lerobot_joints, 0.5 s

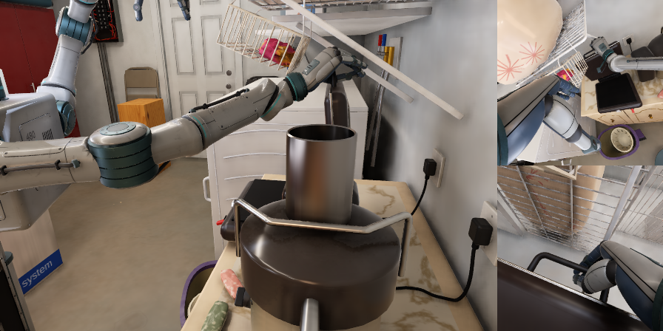R joints 91 10 99 52 -40 48 -82, 839 -3 417, 96 11 -27, 28 -11 95, 0, tips 16 45 122, 21 57 122, 4 49 123, -12 48 120, -28 67 108. L joints 170 38 66 86 -18 -120 85, 407 147 560, 0 0 -100, -100 -3 0, 93, tips 15 10 122, 21 -103 119, 4 -105 123, -13 -106 119, -28 -102 98. Torso joints 761. Camera 490 -742 479, 12 93 -34, 99 -14 -3
{"right_j1.pos": 91.2, "right_j2.pos": 9.9, "right_j3.pos": 98.6, "right_j4.pos": 52.2, "right_j5.pos": -40.0, "right_j6.pos": 48.4, "right_j7.pos": -81.8, "right_grip.pos": 0, "right_thumb_x.pos": 15.6, "right_thumb_y.pos": 45.0, "right_thumb_z.pos": 121.6, "right_index_x.pos": 21.0, "right_index_y.pos": 57.0, "right_index_z.pos": 121.6, "right_middle_x.pos": 4.0, "right_middle_y.pos": 48.8, "right_middle_z.pos": 122.8, "right_ring_x.pos": -12.1, "right_ring_y.pos": 48.2, "right_ring_z.pos": 119.5, "right_little_x.pos": -27.7, "right_little_y.pos": 66.8, "right_little_z.pos": 107.5, "left_j1.pos": 169.7, "left_j2.pos": 38.2, "left_j3.pos": 65.7, "left_j4.pos": 86.3, "left_j5.pos": -17.7, "left_j6.pos": -120.3, "left_j7.pos": 85.3, "left_grip.pos": 100, "left_thumb_x.pos": 15.0, "left_thumb_y.pos": 9.7, "left_thumb_z.pos": 122.0, "left_index_x.pos": 21.3, "left_index_y.pos": -103.4, "left_index_z.pos": 119.1, "left_middle_x.pos": 4.0, "left_middle_y.pos": -104.9, "left_middle_z.pos": 122.9, "left_ring_x.pos": -12.6, "left_ring_y.pos": -105.6, "left_ring_z.pos": 119.4, "left_little_x.pos": -28.3, "left_little_y.pos": -101.5, "left_little_z.pos": 98.4, "t1.pos": 761.4}

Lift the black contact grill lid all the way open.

{"right_j1.pos": 91.5, "right_j2.pos": 11.9, "right_j3.pos": 98.0, "right_j4.pos": 57.6, "right_j5.pos": -38.6, "right_j6.pos": 52.2, "right_j7.pos": -85.2, "right_grip.pos": 0, "right_thumb_x.pos": 13.6, "right_thumb_y.pos": 40.1, "right_thumb_z.pos": 121.6, "right_index_x.pos": 21.0, "right_index_y.pos": 58.0, "right_index_z.pos": 121.6, "right_middle_x.pos": 3.9, "right_middle_y.pos": 54.9, "right_middle_z.pos": 122.8, "right_ring_x.pos": -13.1, "right_ring_y.pos": 57.2, "right_ring_z.pos": 120.5, "right_little_x.pos": -27.7, "right_little_y.pos": 62.8, "right_little_z.pos": 107.5, "left_j1.pos": 169.7, "left_j2.pos": 38.2, "left_j3.pos": 65.7, "left_j4.pos": 86.2, "left_j5.pos": -17.7, "left_j6.pos": -120.4, "left_j7.pos": 85.3, "left_grip.pos": 100, "left_thumb_x.pos": 15.0, "left_thumb_y.pos": 9.7, "left_thumb_z.pos": 122.0, "left_index_x.pos": 21.3, "left_index_y.pos": -103.4, "left_index_z.pos": 119.1, "left_middle_x.pos": 4.0, "left_middle_y.pos": -104.9, "left_middle_z.pos": 122.9, "left_ring_x.pos": -12.6, "left_ring_y.pos": -105.6, "left_ring_z.pos": 119.4, "left_little_x.pos": -28.3, "left_little_y.pos": -101.5, "left_little_z.pos": 98.4, "t1.pos": 761.1}
